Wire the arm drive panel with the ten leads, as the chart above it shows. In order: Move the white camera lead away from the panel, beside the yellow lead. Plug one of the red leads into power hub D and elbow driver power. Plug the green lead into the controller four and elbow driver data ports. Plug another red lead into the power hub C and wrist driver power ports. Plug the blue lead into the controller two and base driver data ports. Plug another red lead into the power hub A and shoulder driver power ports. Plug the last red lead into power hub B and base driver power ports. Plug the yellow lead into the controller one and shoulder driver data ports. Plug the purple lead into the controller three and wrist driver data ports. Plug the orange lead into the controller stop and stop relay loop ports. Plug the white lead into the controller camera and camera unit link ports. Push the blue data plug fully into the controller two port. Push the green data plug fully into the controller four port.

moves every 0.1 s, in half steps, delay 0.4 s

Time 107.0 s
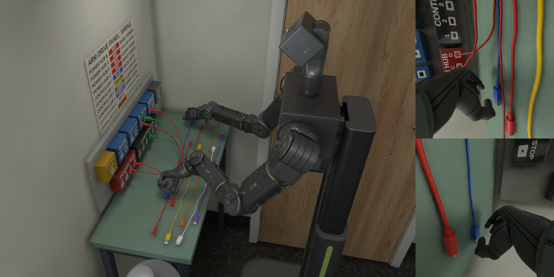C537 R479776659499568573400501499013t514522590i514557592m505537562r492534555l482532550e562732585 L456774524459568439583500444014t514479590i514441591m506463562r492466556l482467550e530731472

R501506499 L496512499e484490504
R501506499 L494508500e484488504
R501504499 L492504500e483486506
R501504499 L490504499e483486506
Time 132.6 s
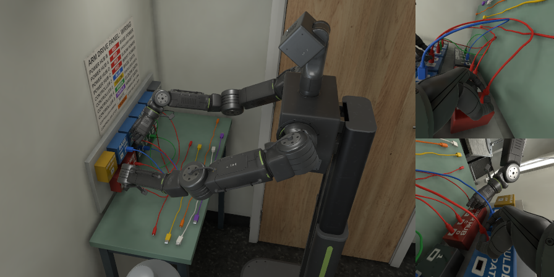C537 R429732555447584510482500402003t515528590i515549591m506537554r491535548l482535544e526705585 L422762521454588512475500403003t515472590i515451591m505462554r491464548l482465543e496698460

R500500500504498527500t500508497i501493497 L501498496507504535500
R499500501504498527500t500508496i501492496 L503498497509504537500e513522456
R499500501504498524500 L501498499507504535500t500493497i500506496
R499500501504498518500 L501498499506504525500i500506497
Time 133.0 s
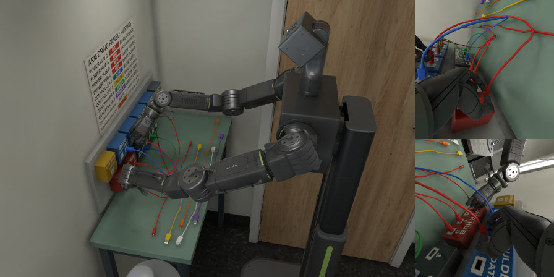C537 R429732555444582511482501402003t515528590i516549592m506537553r491536547l482535543e527706586 L422762521450586513475500403003t516472590i517452591m505462553r491464547l481465543e496699458

Lt499494498i499505498
Lt499493497i500506497
Li501507496
Lt500492496
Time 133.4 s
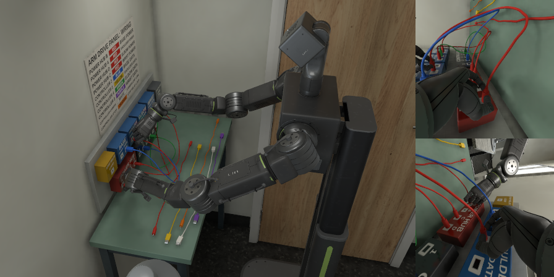C537 R428732555432573512483501401003t515528590i515549592m506537553r491536547l482535543e531710588 L421762520434573518473498404003t516472590i516451591m505462553r491464547l481465543e498703449

hold
Rt500511495i502490495 Lt500489495i502510494
R496498501t501517490i503484490m500500501r500500501l500500501 L497498500t501483491i503516490
R492498503t502521487i505481486 L494500500t502479487i503519486
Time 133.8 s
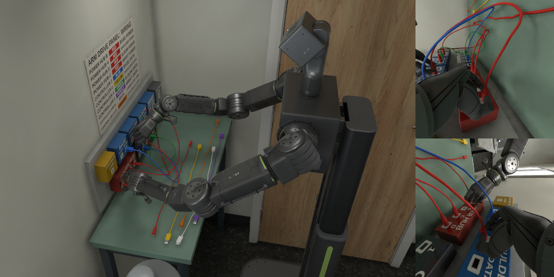C537 R428732555430570512484501401003t515528590i515549591m506537553r491536547l482535543e532711588 L421762520431570519472498404003t515472590i515451591m505462553r491464547l481465543e499704448

R490500504i504481486m500501500 L492500503500502500500
R487500504500498500500t501522486i504480486r500500499l501500499 L487500501t502478487
R486500506m500500499 L486500500t502478486i504520486
R483500506 L484500501
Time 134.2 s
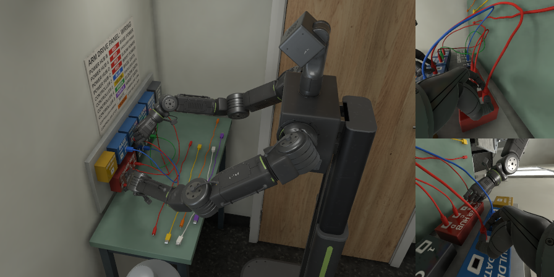C537 R428732555430570512484501401003t516528590i516549592m506537553r491536547l481535543e532711588 L421762520431570519472498404003t515472590i517452591m505462553r491464547l481465543e499704448

R483502506 L484500501
R484500504 L486500500
R487502504
L489500497
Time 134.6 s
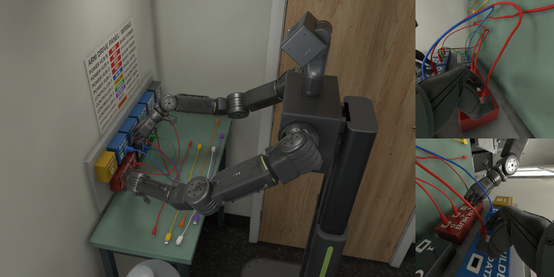C537 R427732556430570512484501401003t516528590i515549591m506538553r491536547l482535543e531710587 L421762520431570520471498404003t516472591i516451591m505462553r491464547l481465543e499704451

hold
hold
hold
hold
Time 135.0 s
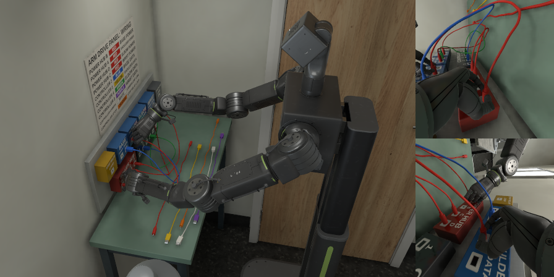C537 R426732556430570512485501401003t516528590i516549591m506538553r491536547l482535543e530709586 L420762521431570520471498404002t517472591i515451591m505462553r491464547l481465543e499704453

R494502503 L494500497
R501502501t500517490i503484490 L500500497t499483490i503516490
Rt500506497i501494497 L501500496t499494497i501506497
R504502501t500499500i500501500 L503500494t500501500i500499500
Rt500498500 L503498494t500502500
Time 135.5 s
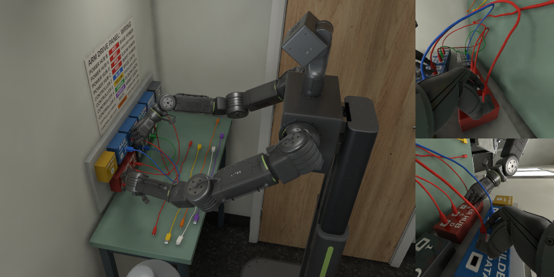C537 R426732556429570512485501401002t516528590i516549592m506538553r491536547l482535543e530709586 L420762521431570520471498404002t517472590i515451591m505462553r491464547l481465543e499704453

R503500500t500497500i500502500 L503496497t500503500i499498500
R503494500i500502500 L504492499t500503500i500499500
R506488500 L506486497i500499500
R513482499 L513480496t500501500
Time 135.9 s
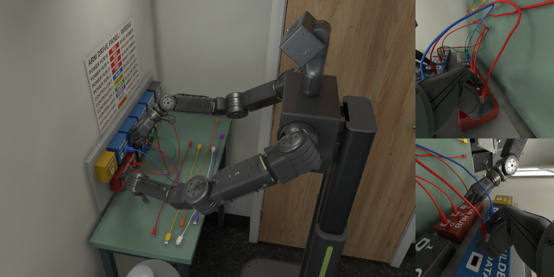C537 R426732556429570512485501401003t516528590i516550591m506538553r491536547l482535543e531710587 L420762521431570520471498404003t517472590i515450591m505462553r491464547l481465543e499704451

R518478496m500499502r500500501l500500501 L523474494
R530470493t499500500m500499504r500499504l500500502 L537464491503500500500m500500501r500500501l500500501
R541464493499504499500m500500505r500499503l500499502 L549456487504496499500t499499500m500501504r500502503l501502502e491462426
R545470494499510499500m500500505r500498505l500498504 L562456486504488499500t498499500m500500505r500501503l501503503e489446421
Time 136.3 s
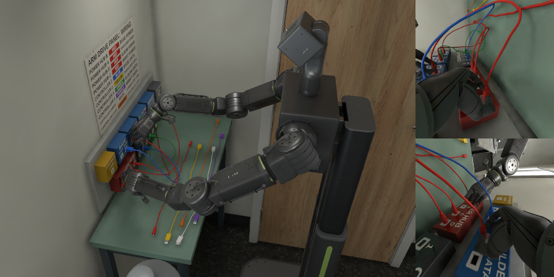C537 R426731556430570512484501401007t516525590i515552591m506538553r491536547l482535543e531710588 L420761520431570519471498404007t517475590i515448592m505462553r491464547l481465543e498703449

R547480496500516500500i499501500m500500505r500500503l500499502 L572458487503484500500m500500505r500501505l500501503e497456424
R545488500499520501500m500500504r500501503l500500502 L581462490503480500500m500500505l500500503e521502431
R549492501500526503500t499501500r500500502l501500501 L589460487504474501500m500501504l500500502e551554435
R558492501501532501500 L592456479503464503500r500500502
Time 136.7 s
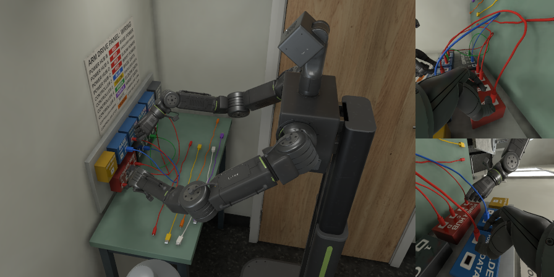C537 R431727555430570512483501401006t516525590i515552591m506537557r492535550l482534545e533711590 L424756519431569519472499404007t517475590i515448592m505463555r491465549l482466544e498701442

R564492501501536501500l500500501 L585456466501454504500l500500501
R568492500501540501500t500500501r500500501l500500501 L572462456501448504500m500500501l501500501
R568494503500540503500r500500501l500500501 L564470453501446504500r500501501l501500501
R566494504500542503500l500500501 L559476452500448503500l501500501
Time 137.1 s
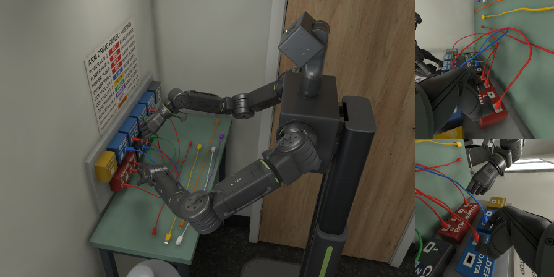C537 R439725556432570522470501405006t515526590i515553592m506537562r492535554l482533547e540716593 L439750517429570511485500401006t515474590i515448592m505463562r491465554l482467548e503702427

R566496504501540501500r500499501l500500501 L558480453500450503500l500500501
R565496503501540501500l500500501 L556482455500452500500l500500501
R558496501501536501500 L552484459500456500500
R549494501501530501500l501500501 L547486465500462500500
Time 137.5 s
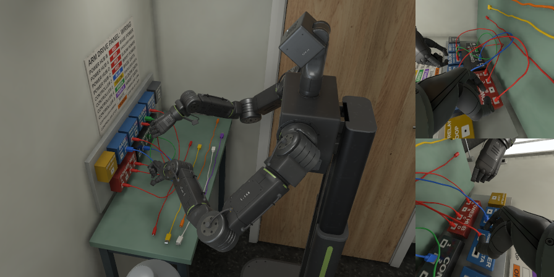C537 R448724556437569534453501412006t515526591i515553592m506537562r492534555l482533548e545720593 L449745510428569494509500400006t515474590i515448592m505464562r492466555l482467549e511710423

R540496500500524500500 L538490473499470501500
R528498500500518500500 L528494480499478499500
R518500501 L520498489499486499500
hold
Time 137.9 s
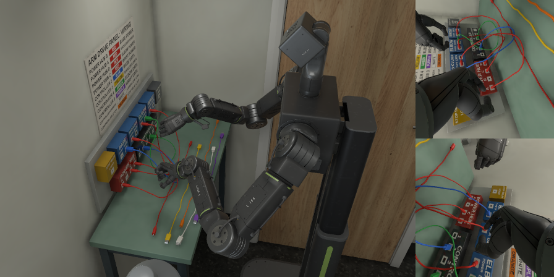C537 R459723557445568548434500425006t515526591i515553592m506537562r492534556l482533550e552726590 L458742502431568475535501406006t515474590i515448592m505464562r492466555l482467550e519718421

R506498500
hold
hold
hold
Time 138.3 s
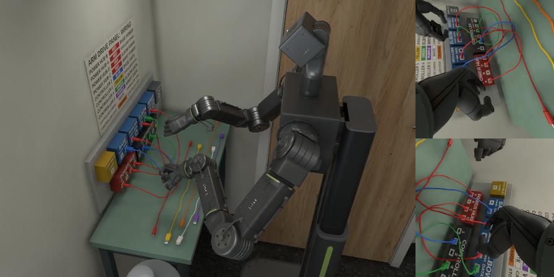C537 R463723557449568552429500430006t515526591i515553592m506537562r492533556l482533550e554728588 L461741500434569469544501410006t515474590i515448592m505464562r492466555l482467550e521719421

hold
hold
L500500500
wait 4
B503505491
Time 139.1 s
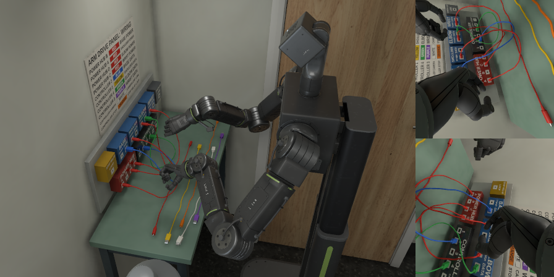C537 R463723557449568552429500430006t515526591i515553592m506537562r492533556l482533550e554728588 L461741500435569468544501410006t515474590i515448592m505464562r492466555l482467550e521720422

B509515475
B516526458
B520531449
B519530451
B514522464
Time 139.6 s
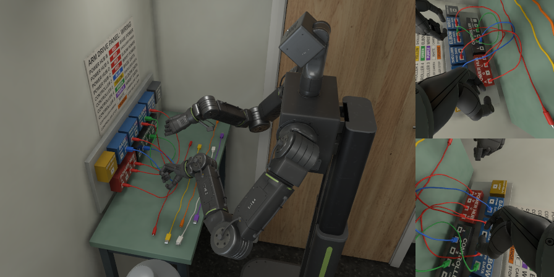C537 R464723560450568554426500432006t515526591i515553592m506537562r492533556l482533550e554728587 L460741502433568470541500409006t515474590i515448592m505464562r492466555l482467550e517720422

B507511482
hold
hold
hold
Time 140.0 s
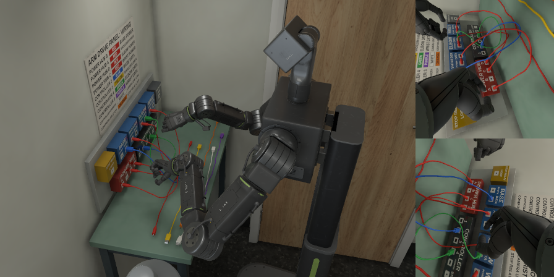C537 R460723565459568560418501442006t515526591i515553592m506537562r492533556l482533550e556728582 L449742508431569480529501404006t515474590i515448592m505464562r492466555l482467550e497720423

hold
hold
hold
hold
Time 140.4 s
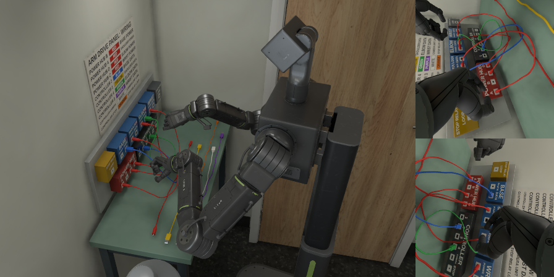C537 R463723567459568560418500443006t515526591i515553592m506537562r492533556l482533550e557728582 L451741510430568480528501404006t515474590i515448592m505464562r492466555l482467550e496720423

hold
hold
hold
hold
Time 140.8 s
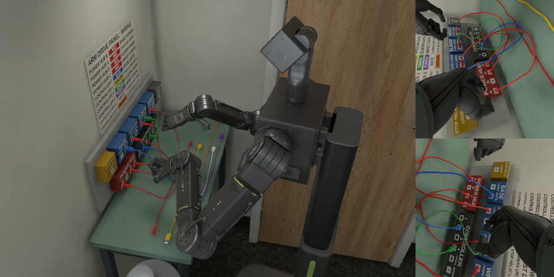C537 R461723566459568560418500443006t515526591i515553592m506537562r492533556l482533550e556728581 L450741510430569480528501404006t515474590i515448592m505464562r492466555l482467550e496720423

R507506510500502500500t500497500i500502500 L504502490500496500500t499502500i499497500
R514514525500504500500 L506504480500490500500
R524526547500508500500 L510506465500484500500
R531536562500510500500 L511510452500478500500t500501500
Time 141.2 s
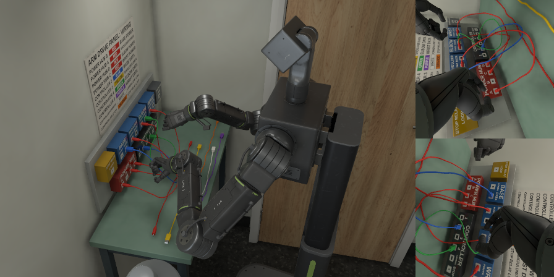C537 R461723567459568560418500443006t515526591i515553592m506537562r492533556l482533550e556728581 L450741510430569480528501404006t515474590i515448592m505464562r492466555l482467550e496720423

R538548581501514501500 L514514438499472501500
R545556596501516501500 L514518424499466501500
R548562607501518501500 L517518418499462501500e547518470
R551566613500520500500 L518520417500460500500e583546484
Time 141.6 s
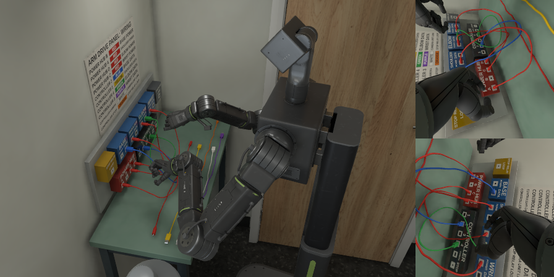C537 R464727572461569561416500446010t515523591i515555592m506537562r492533556l482533550e561728584 L451742505432569475535501406009t514476590i514445592m505464562r492466555l482467550e498720421

R553568614500520500500 L515526419500460500500e609564501
R551570613500520500500 L511538424497458500500e617568515
R543580602503520500500 L503558438497458500500e610564534
R530594586503520500500 L496576453497458500500e600558552
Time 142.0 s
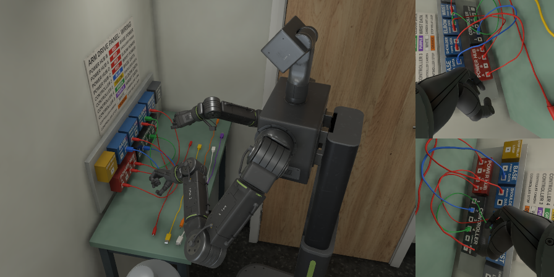C537 R470735586465568564412500453010t515523591i515555592m506537562r492533556l482533550e571728588 L453745495436569465549501413009t514476590i514445592m505464562r492466555l482467550e502722417

R516604564501518499500 L490588467499460501500e592552569
R506608545500514500500 L487588476499464501500e584544575
R499596530500512500500 L489578480499470501500e571534573
R497580520500510500500 L493564484497476500500e557526568
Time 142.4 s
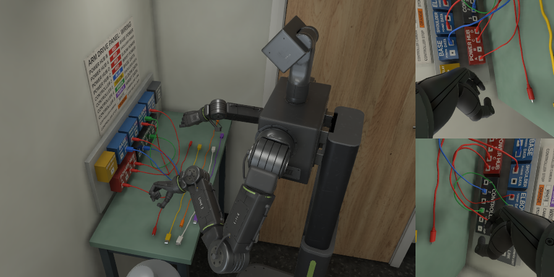C537 R478746603472568568407500462010t515523591i515555592m506537562r492533556l482533550e583726591 L454751483446569452567501426009t514476590i514445592m505464562r492466555l482467550e518731417

R497558511 L494546489499482501500e537516551
R497538506 L497532494500488500500
R499520501501502501500
L501508499
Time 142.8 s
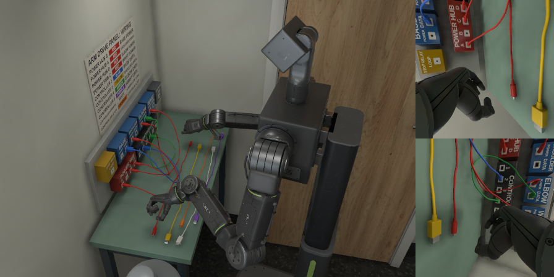C537 R479763612478568570405500470010t515523591i515555592m506537562r492533556l482533550e584729587 L452764479456569442580501440009t514476590i514445592m505464562r492466555l482467550e531738428

hold
hold
hold
hold
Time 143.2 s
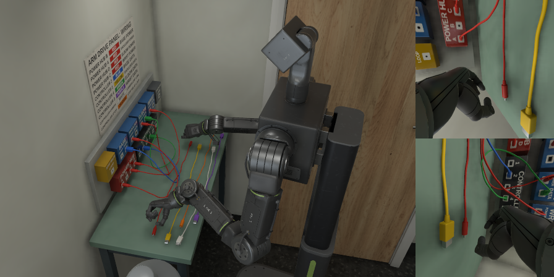C537 R478769613480568570404500472010t515523591i515555592m506537562r492533556l482533550e583731584 L452769478460569439584500445009t514476590i514445592m505464562r492466555l482467550e536740434

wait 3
R499510499 L500510497
R497524497 L500524497
R496538496499500499500 L500538500499500501500
R497546494 L499546501
R497546494 L500548500
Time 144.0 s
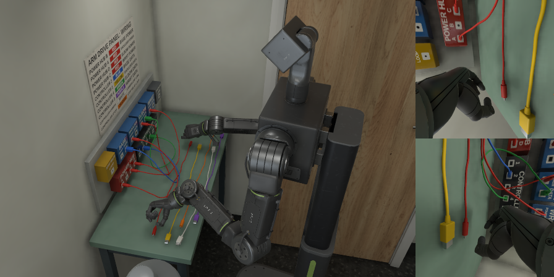C537 R478769613480568570404500472010t515523591i515555592m506537562r492533556l482533550e583732584 L452769478460569439584500445009t514476590i514445592m505464562r492466555l482467550e536740434

R500540494 L500542500
R501530496 L503532500
R501520496 L503522500
R501512499
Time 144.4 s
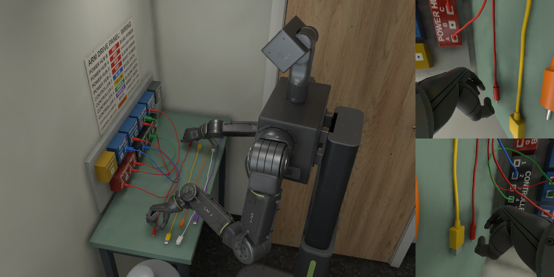C537 R477776612480568570404500472010t515523591i515555592m506537562r492533556l482533550e581733581 L451776478460568439584500445009t514476590i514445592m505464562r492466555l482467550e537741435

Rt500503500i500497500 L501506499t500498500i500503500
R501502499t500505500i500495500 L501502501t500495500i500505500
R501500496 L503502503i501505500
Ri501495500 Li501505500
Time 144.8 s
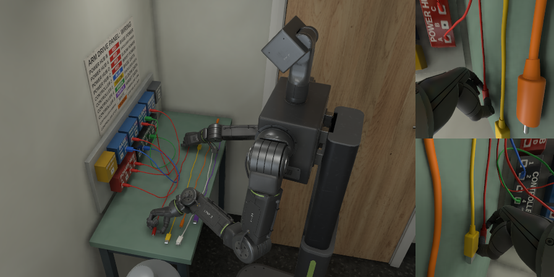C537 R477780612480569570404500472010t515523591i515555592m506537562r492533556l482533550e580734579 L451780478460568439584500445009t514476590i514445592m505464562r492466555l482467550e537741436

Rt500499500i500499500 Li501506499
Rt501500498i501497498r500500499 Lt501501499i501503498
Rt501504497i501495497m500500498r500500497l500500498 Lt501498498i501506497m500500498r500500498l500500498
R503494497t501507496i501493496m500500497 L501496499t501494496i501507496m500500497
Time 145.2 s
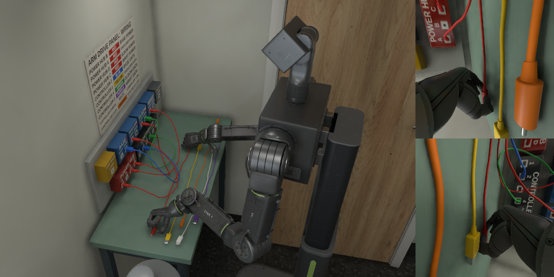C537 R477780612480569570404500472005t514527591i515551592m506537562r492533556l482533550e580734579 L451780479460568439584501445004t514472590i515447592m505464562r492466555l482467550e537741436

R503486497t501505498i501495498 L503488500r500500497l501500498
R501474496t501504499i500497500m500500497r500500498l501500498 L501476501t501492497i501507498m500500497l501499498
R500464494t501503499i500498500r500500498 L503464503t501495498i501504499r500500498
R500456492m500500497r500500498l500500498 L503456506t501497499i500502500m500500497r500500498l500500498
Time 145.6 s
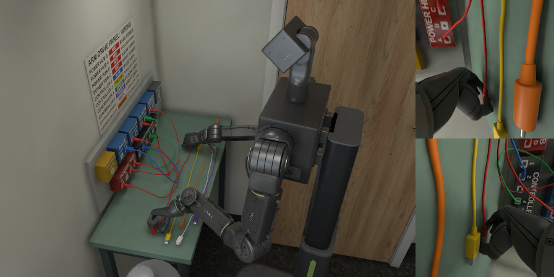C537 R477780612480569570404500472004t514527590i515549590m506537561r492533554l482533549e580734579 L451781479460568439584501445003t514473590i515450591m505464561r492466554l482467549e537741436

R499452490t500504499i500497500r500500498l500500498 L503452508r500500498l500500498
R500456489m500500498r500501498 L503456508m500500497r500499498
R499464490 L503464508t501496498i501503499
R500476492t501505498i501496498l500501499
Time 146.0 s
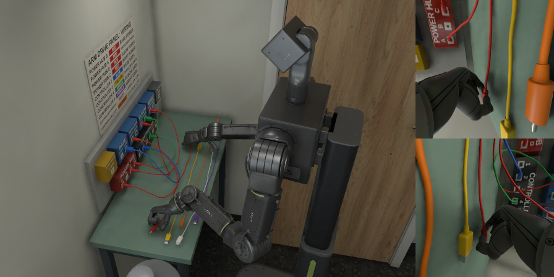C537 R477777611480569570404500472004t515527590i515549591m506537557r492533552l483533547e581734580 L452777479460568439584500445003t514472590i515451591m505463558r492466552l482466547e537741436

L501486501
L501494499
Rr500501499
hold
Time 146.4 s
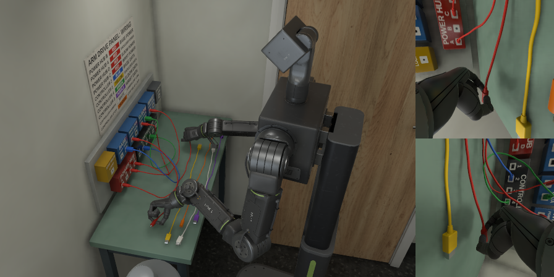C537 R477770610480569570404500472003t514527591i515549592m506537555r492534550l482533545e581733581 L452771481460568439584500445003t515473590i515450591m505463555r492466550l482466545e537741437

hold
R506484494503496500500 L506486503499504501500
R511468486504490501500 L513472507497510503500
R518446476506484503500 L523452514494518506500
R524426467506476503500 L531434517492524508500e524500490
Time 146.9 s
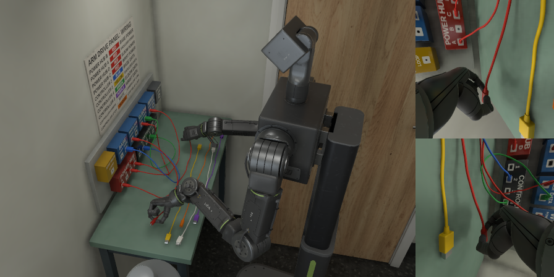C537 R477769609480569570404500472003t514527591i516549591m506537555r492535549l482534544e581733582 L452770481460568439584500445003t515472590i516450592m505463555r492466550l482466545e537741437

R530404459507470504500t501506498 L541414521489530511500e525500486
R534388452510464504500t501507497i500495498m500500499 L548398525487536513500t500495498i500504498m500499500r500499499l500499499e535500490
R532384439510460504500r499501499l500501499 L551388528486540514500t500494498i500505498m500499499e533500490
R524392425510456504500t501508496i501493497m500501498 L545388528486542514500t501493497r500499498l500499499e520498489
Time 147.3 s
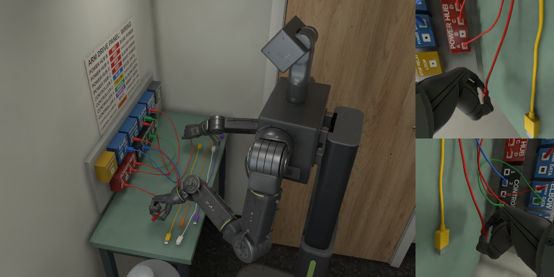C537 R479763607474567570406500466003t514527591i516549591m506537555r492535549l482534544e585731585 L454764483453565440579501439003t515472590i516450592m505463555r492466550l482466545e538741435

R503426404507456504500t501509496r500501499 L527406527487544513500t501492497i501506498e507498484
R479462385504456504500t502510495i502492496l500500499 L506426525490546513500i501507497m500500499l500500499e493496482
R460492373503456503500r500500499 L486448523494546511500t501491496i501508496e474492469
R449504367501458504500 L473460521497546511500e455488455
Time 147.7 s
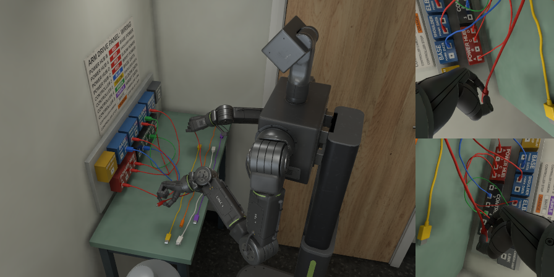C537 R482747600461563568413500450003t514527591i515549592m506537554r491536548l482535544e591725592 L460749487440559446567501426003t514472590i515451591m505463554r492465549l482465544e542741434

R445510366501458504500 L466466520499548510500e438480444
R443510364501458504500 L465468521499548510500
R443510364501456504500 L465468521497548508500
R445510363501456504500 L463470523497548508500
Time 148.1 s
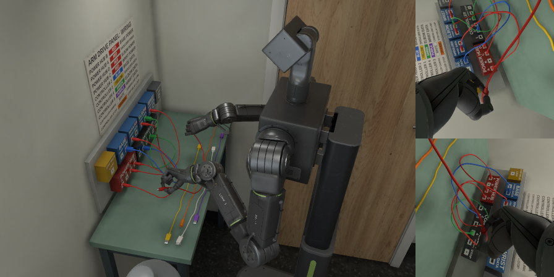C537 R479741582445560558427500431003t514528591i516549592m506538553r492536547l482535543e590722596 L461738492425552460547500412002t514472590i515451592m505463553r492464547l482465543e542740431

R445512363501456504500 L463470523497548508500
R445514366503458503500 L462472524499548507500
R436520374501460501500 L456478535500544497500
R426530390500464497500 L451488550499540487500
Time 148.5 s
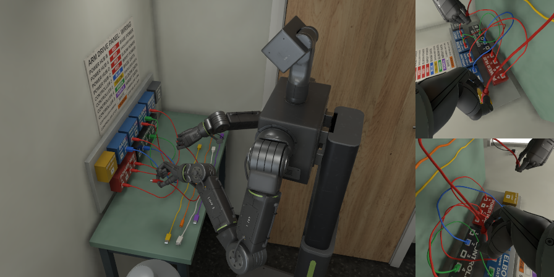C537 R468743559431558544447500415003t514528590i517549592m506538553r491536547l482535543e576726591 L454732497413547483520501402002t514472590i515451592m505463553r492464547l482465543e528735421

R409544412497470492500 L442498567497536475500
R398556435493474484500e378468463 L438504576497530466500
R401558458491478475500e374448471 L437508584497528460500
R411552476491480466500t501509496i500491495e376434475 L438508588496526459500
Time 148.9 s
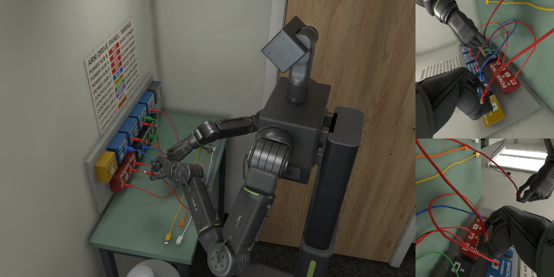C537 R458746538423557529466501406003t514528590i517549592m506538553r491536547l482535543e562727586 L447728503411546504496500400002t514472590i515451592m505463553r492464547l482465543e514728415

R424542489490480462500e384428472 L439506581496522459500
R431532496491482463500e395432461 L444504571496516462500
R435522500493486470500 L452502554494510466500
R438514503494492480500 L460502540494506472500
